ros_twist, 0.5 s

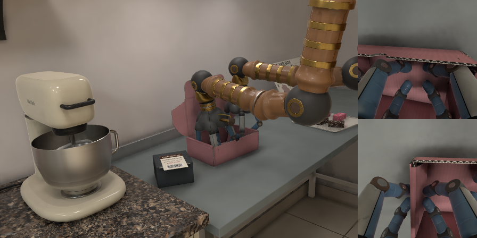R 560 -15 902, 0 -3 -100, 77 64 -2, 27, tips 0 -24 173, 24 5 172, 5 22 173, -21 -4 172. L 559 137 885, -3 -20 -98, -63 76 -13, 40, tips 0 30 178, 30 0 179, 0 -30 179, -30 0 179. Base. Camera -217 995 1351, 73 -63 -27, -67 -74 -8

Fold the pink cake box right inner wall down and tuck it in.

right_twist: {linear: {x: -0.002, y: -0.001, z: -0.018}, angular: {x: -0.06, y: 0.01, z: 0.01}}
right_gripper: {position: 0.011}
right_thumb: {thumb_x: 0.000, thumb_y: 0.000, thumb_z: 0.000}
right_index: {index_x: 0.000, index_y: 0.000, index_z: 0.000}
right_middle: {middle_x: 0.000, middle_y: -0.002, middle_z: -0.002}
right_ring: {ring_x: 0.000, ring_y: 0.000, ring_z: 0.000}
left_twist: {linear: {x: -0.001, y: 0.000, z: 0.001}, angular: {x: 0.00, y: 0.00, z: 0.00}}
left_gripper: {position: 0.048}
left_thumb: {thumb_x: 0.000, thumb_y: 0.000, thumb_z: 0.000}
left_index: {index_x: 0.000, index_y: 0.000, index_z: 0.000}
left_middle: {middle_x: 0.000, middle_y: 0.000, middle_z: 0.000}
left_ring: {ring_x: -0.002, ring_y: 0.002, ring_z: 0.001}
cmd_vel: {linear: {x: 0.000, y: 0.000}, angular: {z: 0.000}}
